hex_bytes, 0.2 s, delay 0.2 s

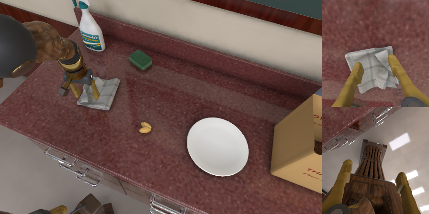R -148 431 -22, 0 100 -1, 39 -1 -92, 100. L -248 634 448, 2 100 -1, -100 2 9, 58. Camera 1574, 5 85 53, 100 -6 0

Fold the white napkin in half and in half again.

80080080080080080000080A80680F8008008006C0
